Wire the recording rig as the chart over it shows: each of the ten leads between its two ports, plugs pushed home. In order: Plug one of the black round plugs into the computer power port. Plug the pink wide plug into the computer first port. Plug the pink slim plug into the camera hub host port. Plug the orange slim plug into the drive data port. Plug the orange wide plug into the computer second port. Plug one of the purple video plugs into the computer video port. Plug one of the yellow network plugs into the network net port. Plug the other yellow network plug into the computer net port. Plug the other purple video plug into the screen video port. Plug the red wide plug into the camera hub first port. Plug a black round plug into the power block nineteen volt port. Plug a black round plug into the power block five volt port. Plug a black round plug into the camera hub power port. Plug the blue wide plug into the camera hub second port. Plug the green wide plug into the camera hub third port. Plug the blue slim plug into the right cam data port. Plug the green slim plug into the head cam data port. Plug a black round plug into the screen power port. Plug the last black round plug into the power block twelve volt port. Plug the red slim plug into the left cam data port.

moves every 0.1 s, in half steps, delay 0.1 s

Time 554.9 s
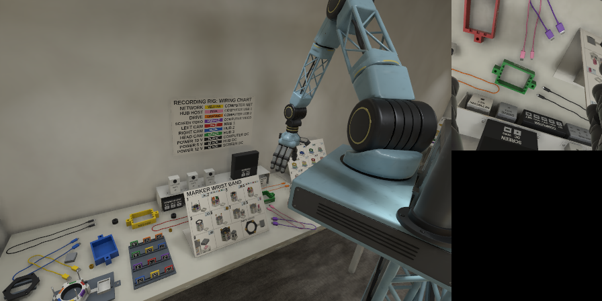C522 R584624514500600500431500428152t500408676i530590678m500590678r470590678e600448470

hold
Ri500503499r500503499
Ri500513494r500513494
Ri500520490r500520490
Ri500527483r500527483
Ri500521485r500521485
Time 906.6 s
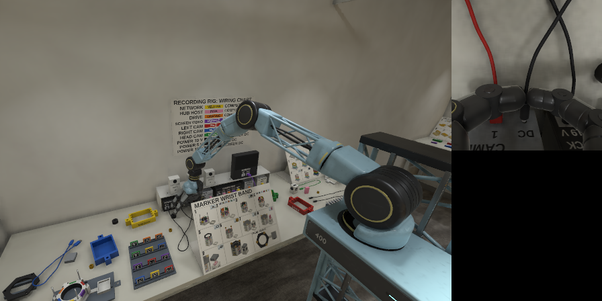C522 R454699512491599494413489451000t500486658i530605671m500510660r470605671e526550465

hold
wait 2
R500500500
R500500502
R500500502
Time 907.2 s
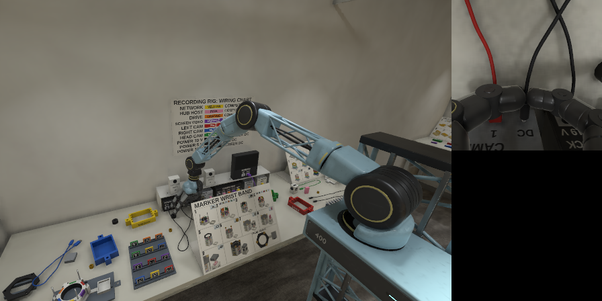C522 R454699512491599494413489451000t500486658i530605671m500510660r470605671e526550465

R499500504
hold
R499498504
hold
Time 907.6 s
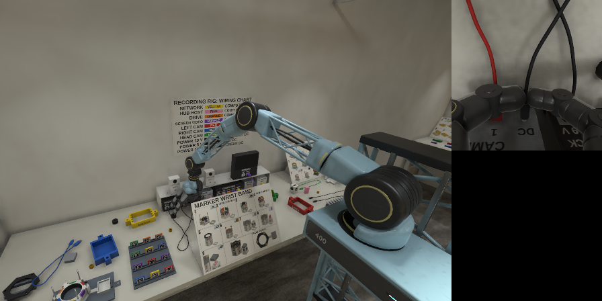C522 R453699513491599494413489451000t500486658i530605671m500510660r470605671e526551465

hold
Ri500499500m500495497r500499501
Rr500498501
Rr500499501
R500500498i500501499r500501499
R501500494i500503498r500503498
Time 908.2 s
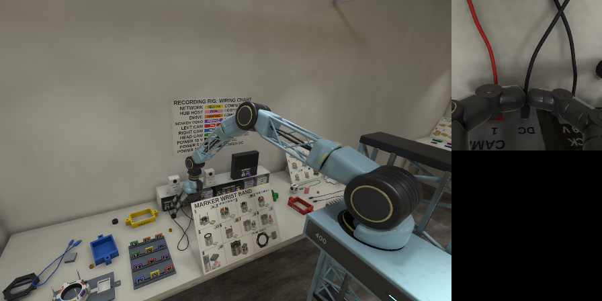C522 R453699513491599494413489451000t500486658i530604672m500509660r470604672e526551465

Rr500503498
R503500497i500501500r500501500
Ri500499501m500496498r500499501
R500502500
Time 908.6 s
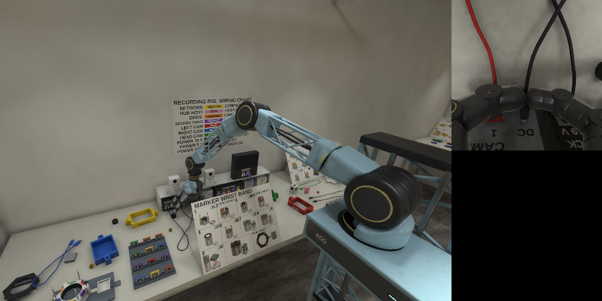C522 R454699513491599494413489451000t500486658i530606670m500509660r470607670e526551465

R498500502
R497500503
hold
R499498504
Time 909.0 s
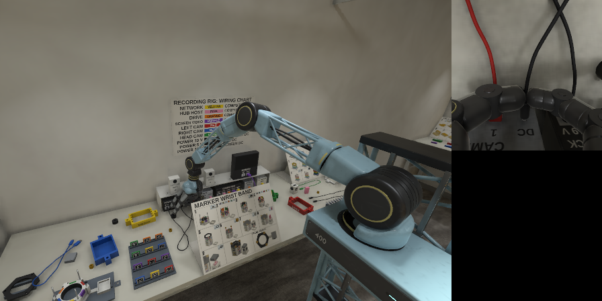C522 R453700513491599494413489451000t500486658i530605671m500509660r470605671e526551465

hold
Rr500499500
Ri500498501m500495497r500498501
hold
Ri500499500
Ri500502499r500502499
